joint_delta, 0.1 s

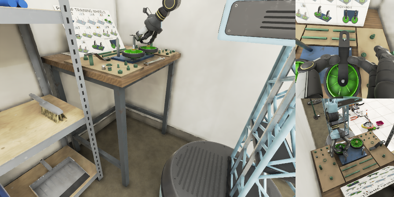R joints 29 37 -3 131 -36 -35 102, 656 -257 900, 70 -5 -72, -6 -100 1, 21, tips 0 -26 158, 30 95 176, 0 18 160, -30 95 176. Torso joints 525. Base. Camera 149 586 1012, 40 -78 -49, -88 -48 3

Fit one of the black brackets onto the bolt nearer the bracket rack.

R492505494503518490489485t500504499i500500500m500493496r500500500 B500500500
